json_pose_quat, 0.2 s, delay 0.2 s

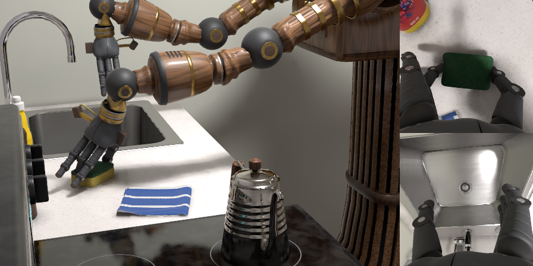R 699 -236 130, 0 0 -100, 0 100 0, 126, tips 0 -75 145, 23 74 147, 0 74 147, -23 74 147. L 805 205 28, 33 -25 -91, -69 -72 -5, 79, tips 0 51 145, 23 -95 136, 0 -46 147, -23 -95 136. Camera 938 1718 570, -25 -92 -29, -96 27 -3
{"right": {"position": [0.699, -0.236, 0.130], "rotation": [0.000, 0.000, -1.000, 0.000], "gripper": 0.126, "thumb": [0.000, -0.075, 0.145], "index": [0.023, 0.074, 0.147], "middle": [0.000, 0.074, 0.147], "ring": [-0.023, 0.074, 0.147]}, "left": {"position": [0.805, 0.205, 0.028], "rotation": [0.054, 0.905, -0.369, 0.202], "gripper": 0.079, "thumb": [0.000, 0.051, 0.145], "index": [0.023, -0.095, 0.136], "middle": [0.000, -0.046, 0.147], "ring": [-0.023, -0.095, 0.136]}}

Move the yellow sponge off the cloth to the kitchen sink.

{"left": {"position": [0.805, 0.205, 0.027], "gripper": 0.054, "thumb": [0.000, 0.039, 0.145], "index": [0.023, -0.089, 0.139], "middle": [0.000, -0.034, 0.146], "ring": [-0.023, -0.089, 0.139]}}
